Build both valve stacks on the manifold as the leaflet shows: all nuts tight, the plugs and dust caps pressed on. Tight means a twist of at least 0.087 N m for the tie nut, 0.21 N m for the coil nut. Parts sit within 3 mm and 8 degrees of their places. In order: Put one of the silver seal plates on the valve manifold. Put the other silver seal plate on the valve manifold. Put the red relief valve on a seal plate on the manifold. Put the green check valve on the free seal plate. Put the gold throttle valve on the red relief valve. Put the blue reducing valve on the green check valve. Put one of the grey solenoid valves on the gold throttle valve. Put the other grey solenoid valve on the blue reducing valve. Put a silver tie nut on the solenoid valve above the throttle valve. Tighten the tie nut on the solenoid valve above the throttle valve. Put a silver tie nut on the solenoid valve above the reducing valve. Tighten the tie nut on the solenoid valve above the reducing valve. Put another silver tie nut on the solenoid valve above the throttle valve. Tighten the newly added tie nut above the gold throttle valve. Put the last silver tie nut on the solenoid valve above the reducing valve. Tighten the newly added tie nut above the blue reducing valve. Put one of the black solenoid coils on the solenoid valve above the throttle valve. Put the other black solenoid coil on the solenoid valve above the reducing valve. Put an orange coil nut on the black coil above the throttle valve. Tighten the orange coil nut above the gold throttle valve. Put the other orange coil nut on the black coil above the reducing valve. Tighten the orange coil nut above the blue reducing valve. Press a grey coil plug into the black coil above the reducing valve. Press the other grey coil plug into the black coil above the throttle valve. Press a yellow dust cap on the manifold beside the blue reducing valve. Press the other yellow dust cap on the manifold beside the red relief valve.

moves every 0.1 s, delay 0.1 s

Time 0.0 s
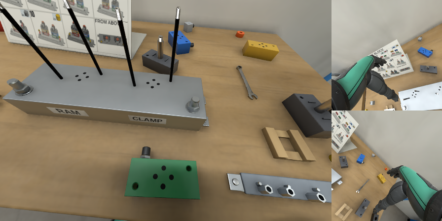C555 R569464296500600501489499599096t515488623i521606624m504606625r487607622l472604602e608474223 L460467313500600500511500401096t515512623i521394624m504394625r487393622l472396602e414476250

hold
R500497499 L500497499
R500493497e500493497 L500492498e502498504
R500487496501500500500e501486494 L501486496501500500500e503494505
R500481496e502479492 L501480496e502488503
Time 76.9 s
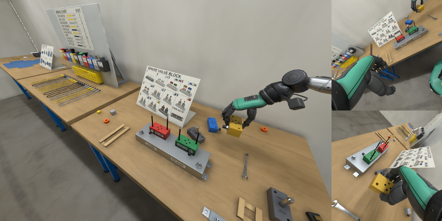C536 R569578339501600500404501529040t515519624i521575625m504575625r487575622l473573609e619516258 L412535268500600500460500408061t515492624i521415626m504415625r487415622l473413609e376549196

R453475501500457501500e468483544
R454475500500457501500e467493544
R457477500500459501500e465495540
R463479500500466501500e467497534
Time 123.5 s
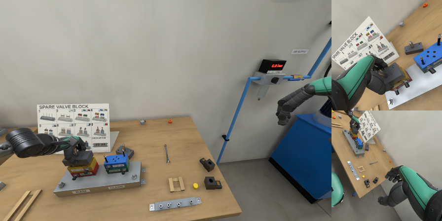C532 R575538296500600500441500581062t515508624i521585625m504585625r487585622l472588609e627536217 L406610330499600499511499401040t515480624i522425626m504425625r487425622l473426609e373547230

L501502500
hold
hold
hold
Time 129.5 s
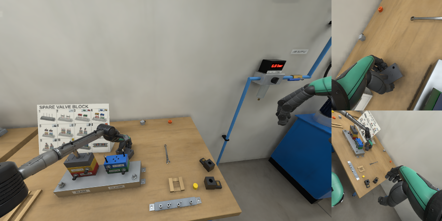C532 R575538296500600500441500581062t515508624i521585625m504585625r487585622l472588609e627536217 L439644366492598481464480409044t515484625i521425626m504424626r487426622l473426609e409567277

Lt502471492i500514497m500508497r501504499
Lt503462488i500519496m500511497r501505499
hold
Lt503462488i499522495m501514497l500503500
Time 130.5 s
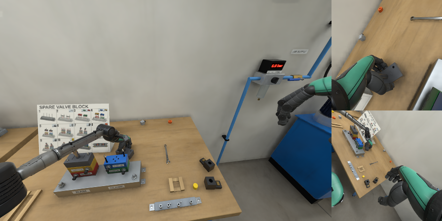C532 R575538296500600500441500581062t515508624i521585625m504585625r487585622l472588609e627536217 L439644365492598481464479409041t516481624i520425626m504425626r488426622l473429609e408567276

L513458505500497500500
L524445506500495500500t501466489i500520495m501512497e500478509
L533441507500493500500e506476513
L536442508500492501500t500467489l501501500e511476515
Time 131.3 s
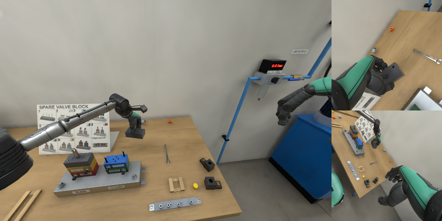C532 R575538296500600500441500581062t515508624i521585625m504585625r487585622l472588609e627536217 L462604371496598479481479404041t517481624i521425626m504425626r487426622l473429609e415551285

L519469503500496500500e515486509
L513478502500497500500
L505489500
hold
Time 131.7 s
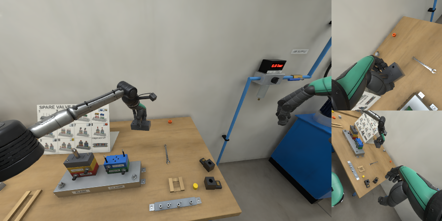C532 R575538296500600500441500580062t515508624i521585625m504585625r487585622l472588609e627536217 L468596372497598479486479403041t517481624i521425626m504425626r487426622l473429609e419547287

Lt499468490
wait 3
L501496499
hold
L500495498
hold
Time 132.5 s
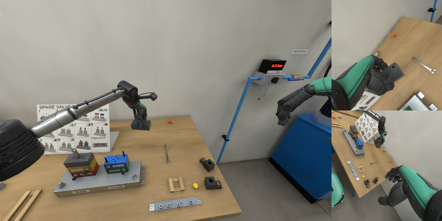C532 R575538296500600500441500581062t515508624i521585625m504585625r487585622l472588609e627536217 L468596372497598479486479403041t517481624i521425626m504425626r487426622l473429609e419547287

L500496499t498468490
hold
B497499504
B488496517
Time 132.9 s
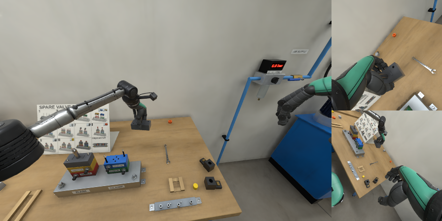C532 R575538296500600500441500581062t515508624i521585625m504585625r487585622l472588609e627536217 L468596372497598479486479403041t516481624i521425626m504425626r487426622l473429609e419547287

B475491536
B465486552
B459483560
B458483562
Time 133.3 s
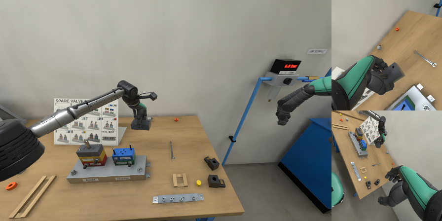C532 R575538296500600499441500580062t515508624i521585625m504585625r487585622l472588609e628536217 L468596372497598479486478403041t516481624i521425626m504425626r487426622l473429609e419547282

B462485557
B471489544
B483494526
hold
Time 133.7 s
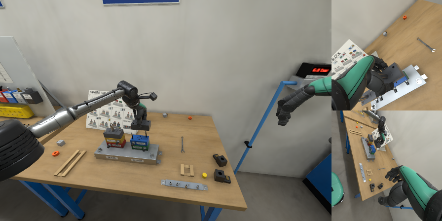C531 R575538296500600500441500581062t515508624i521585625m504585625r487585622l472588609e626536218 L468595372497598480486479403041t516481624i521425625m504425626r487426622l473429609e418547289

hold
hold
hold
hold
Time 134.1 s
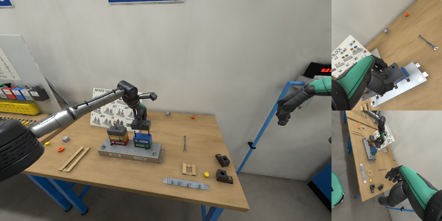C532 R575538296500600500441500580062t515508624i521585625m504585625r487585622l472588609e627536216 L468596372497598479486479403041t516481624i521425625m504425626r487426622l473429609e419547286

L501500497502501500500
L500506499503502501500
L498508500503502501500
L498504501503502500500
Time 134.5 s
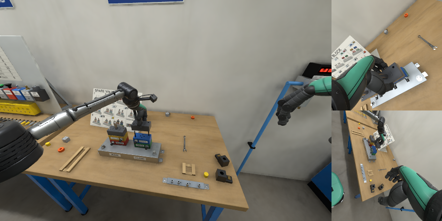C532 R575538296500600500441500581062t515508624i521585625m504585625r487585622l472588609e627536217 L468598372496598481485481403041t516481624i521425625m504425626r487426622l473429609e418548287

L500500499
hold
hold
hold
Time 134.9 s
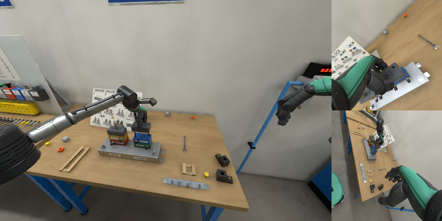C532 R575538296500600500441500581062t515508624i521585625m504585625r487585622l472588609e627536217 L468600372496599484483483403041t516481624i521425625m504425626r487426622l473429609e417549286

hold
hold
L499496500
L498496500
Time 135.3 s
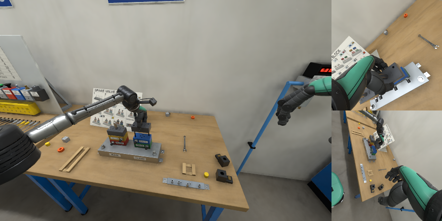C532 R575538296500600500441500581062t515508624i521585625m504585625r487585622l472588609e627536217 L468600372496599484483483403041t516481624i521425625m504425626r487426622l473429609e417549286

hold
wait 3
L501498500
L501499501
L501499500
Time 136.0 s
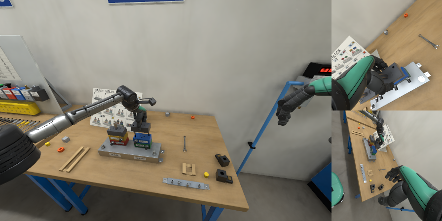C532 R575538296500600500441500581062t515508624i521585625m504585625r487585622l472588609e627536217 L467600372496599484483483403041t516481624i521425625m504425626r487426622l473429609e417550286

L500499499
L500500499
L500501499
L501501499
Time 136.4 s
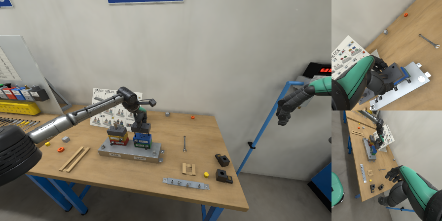C532 R575538296500600500441500581062t515508624i521585625m504585625r487585622l472588609e627536217 L467602372496599484483483403041t516481624i521425625m504425626r487426622l473429609e417550286

L501500499
L500499499
hold
Lt498469491m501512496r500504499l501501500
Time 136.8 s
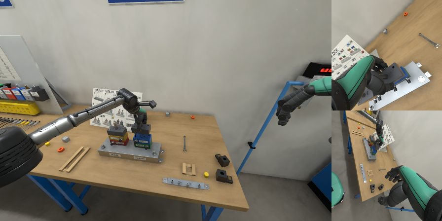C532 R575538296500600500441500581062t515508624i521585625m504585625r487585622l472588609e627536217 L467603372496599484483483403041t516481624i521425625m504425626r487426622l473429609e417551286

hold
hold
hold
hold
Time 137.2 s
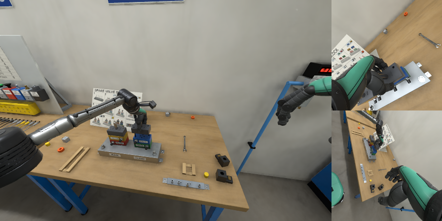C532 R575538296500600500441500581062t515508624i521585625m504585625r487585622l472588609e627536217 L467603372496599484483483403041t515481624i521425625m505425626r487426622l473428609e417551286

L501495498t499468491l500501500
hold
hold
hold
L501506498
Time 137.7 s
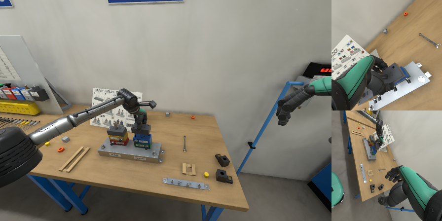C532 R575538296500600500441500581062t515508624i521585625m504585625r487585622l472588609e627536217 L467603372496599484483483403041t515481625i521425625m505425626r487426622l473428609e417551286

L501515499499500501500
L501518498
L501514498
L501510498500500500500
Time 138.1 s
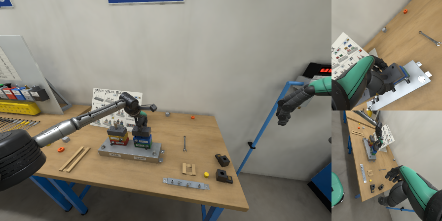C532 R575538296500600500441500581062t515508624i521585625m504585625r487585622l472588609e627536217 L467609372495598483484482403041t514481625i521425625m505425626r487426622l473428609e419554286

L501507498
L501503498
Lt501468491m500512496
hold
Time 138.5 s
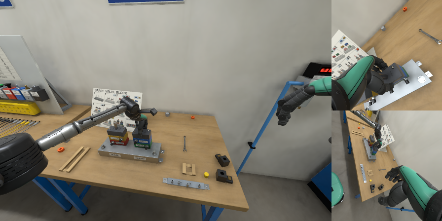C532 R575538296500600500441500581062t515508624i521585625m504585625r487585622l472588609e627536217 L467612372495598483484483403041t514481625i521425625m505425626r487426622l473428609e419555286

hold
L500501498t500483496i500509498m500506498r500502500
Lt500499500i500500501m501500500r500500501l500499500
Lt500501500i500499500m500499500r500499500
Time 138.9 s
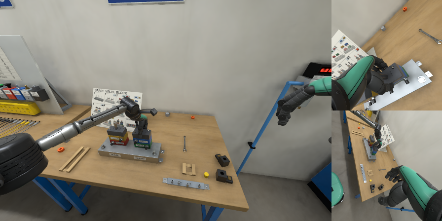C532 R575538296500600500441500581062t515508624i521585625m504585625r487585622l472588609e627536217 L467613372495599484484483403042t515482625i521425625m504425626r487426622l473429609e419555286

Lt500501500i500499500m500498500r500498500l500498500
Lt500502500i500499500m500498500r500498499l500497500
Lt500502500i500498500m500498500r500497500l500497500
Lt500508500i500492500m500493500r500492500l500489500
Lt500508499i500488499m500491499r500491500l500488500
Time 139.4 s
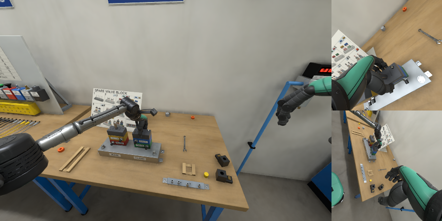C532 R575538296500600500441500581062t515508624i521585625m504585625r487585622l472588609e627536217 L468613372495598483483483403048t515485625i521422626m504422626r487422622l474425609e419555286

Lt500506500i500492500m500494500l499491500
Li500499500m500498500
Lt501500500i500503500l499499500
hold
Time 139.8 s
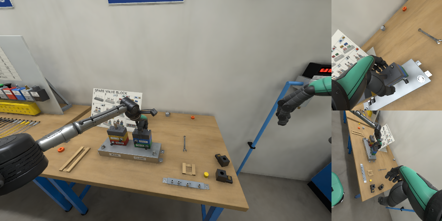C532 R575538296500600500441500581062t515508624i521585625m504585625r487585622l472588609e627536217 L467613372495598483483482403063t515492625i521413626m504415626r487414622l473414609e419555286

Lt500499500l500499500
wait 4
L500500501
hold
L500500501
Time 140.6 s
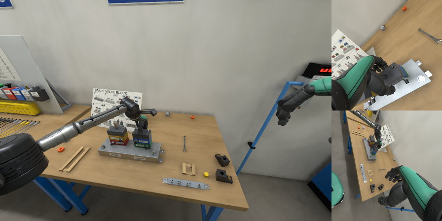C532 R575538296500600500441500581062t515508624i521585625m504585625r487585622l472588609e627536217 L467613373495598483484482403061t515491625i521415625m504415626r487414622l473412609e419555286

hold
hold
L500488499
L500475499
L503460496501502500500e493481501
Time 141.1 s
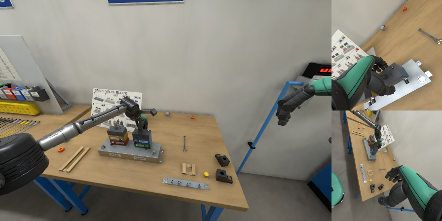C532 R575538296500600500441500581062t515508624i521585625m504585625r487585622l472588609e627536217 L467610372495598483484483403061t515491625i521415625m504415626r487414622l473412609e418553286

L508457490501504499500t500498500i500503500m500503500r501503500l500503500
L518478477502510498500t500492500i500509500m500509500r501509500l500508500
L529507464502516498500t500489500i500512500m500512500r500512500l500511500
L534527458503519498500t500489500i500512500m500513500r500512500l500511500
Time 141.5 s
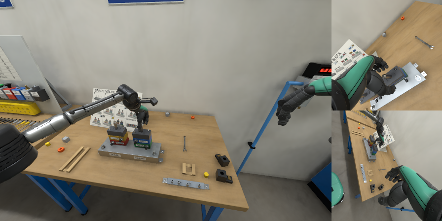C532 R575538296500600500441500580062t515508624i521585625m504585625r487585622l472588609e627536217 L473598366495599486473485405051t515487625i521421625m504420626r488420622l473418609e413551284

L535533458503519497500t500490500i500511500m500511500r500499500l500506500
L534535458503519497500t500491500i500505500m500506500l500497500e491518491
L534534459503519497500t500497500i500504500m500504500e495516492
L534534459502518497500i500501500r500501500l500499500e498518493
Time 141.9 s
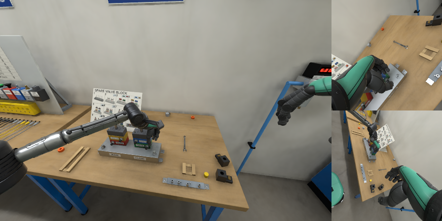C532 R575538296500600500441500581062t515508624i521585625m504585625r487585622l472588609e627536217 L488611349495600493448491415027t515475625i521432625m504432626r488422622l473423610e409558280

L534533459502518496500t500495498i500505499m500503499r500501500l500499500e501519494
L534534459503519497500t500498500i500501500m500500499r500511500l500510500
L532533461504518497500
L526534469502514497500
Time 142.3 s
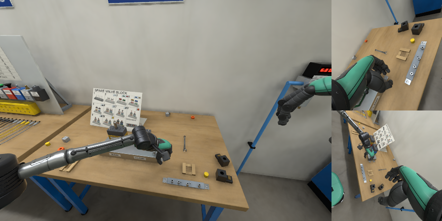C532 R575538296500600500441500581062t515508624i521585625m504585625r487585622l472588609e627536217 L502625332498600498427497432022t515472624i521435625m504435625r488428622l473426610e410566278

L517533479501509498500i500499500
L509526490501505499500
L503519496
L500509500
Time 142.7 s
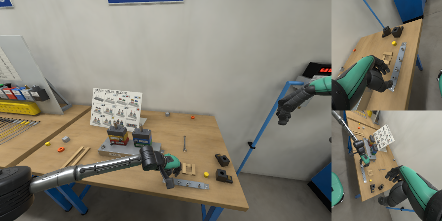C532 R575538296500600500441500581062t515508624i521585625m504585625r487585622l472588609e627536217 L509638325500600500419500441024t515473625i521434625m504434625r488433622l473431609e413572277

L499503500
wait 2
L500500500
Lt500504501i500494502m500504498r500501500
Lt500515502i498481503m500516486r500512493l501506498
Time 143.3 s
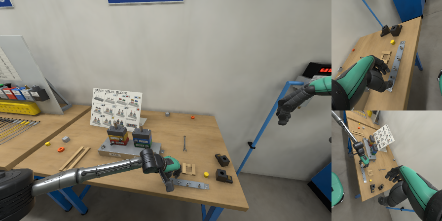C532 R575538296500600500441500581062t515508624i521585625m504585625r487585622l472588609e627536217 L508639324500600500419500441025t515473625i521434625m504434625r488433622l473431609e413573276

Lt500529500i496469500m501521470r502526475l505522487
Lt501533498i495469497m502517459r502525458l507531468
Lt500525497i496479496m502507466r502513454l505523459
Lm501502483r501502471l501509467
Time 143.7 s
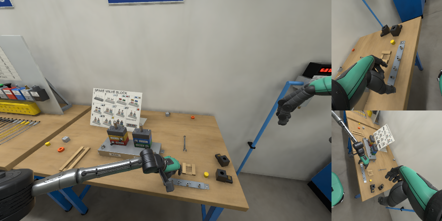C532 R575538296500600500441500581062t515508624i521585625m504585625r487585622l472588609e627536217 L508639324500600500419500441061t515504625i517400626m506456587r490460587l479459587e413573276

Lm500501494r500500490l499499484
Lm500500497r500500498l500499495
Lr500500498l501500498
Lt500491501i500504501l501499497
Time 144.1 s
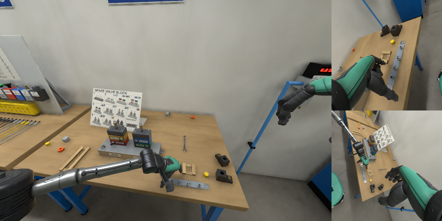C532 R575538296500600500441500581062t515508624i521585625m504585625r487585622l472588609e627536217 L508639324500600500419500441070t515512623i515396624m506457575r490460568l479462562e413573276

Lt500485501i500510501m500500499l500499497
Lt500485499i500512500
Lt500488493
Lt501488486i500509491
